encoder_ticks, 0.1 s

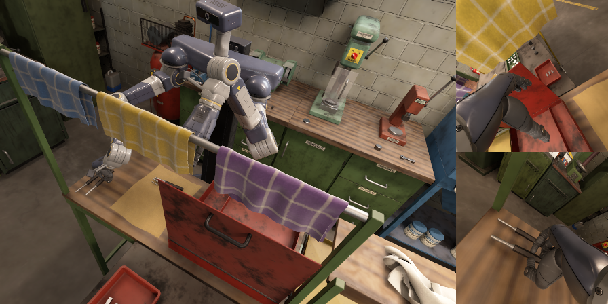R joints 16 73 -82 58 44 -113 131, 571 -215 28, 0 0 -100, -10 -100 0, 2, tips 18 34 106, 19 57 108, 7 45 65, -10 41 58, -22 41 52. L joints 24 98 -34 74 50 -116 28, 562 189 399, 0 0 -100, -100 0 0, 96, tips 15 12 123, 21 -106 124, 4 -106 125, -13 -107 122, -28 -104 102. Torso joints 555. Base. Camera 1013 450 873, -71 -24 -66, -44 89 15
2234,2877,1112,2705,2552,758,3540,2,18,34,106,19,57,108,7,45,65,-10,41,58,-22,41,52,2324,3160,1657,2891,2619,732,2370,96,15,12,123,21,-106,124,4,-106,125,-13,-107,122,-28,-104,102,555,0,0,2048

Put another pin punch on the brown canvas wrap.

2233,2876,1112,2713,2551,756,3540,0,18,36,105,19,53,106,7,44,64,-10,41,58,-22,42,52,2324,3160,1657,2891,2619,732,2370,96,15,12,123,21,-106,124,4,-106,125,-13,-107,122,-28,-104,102,555,0,0,2048
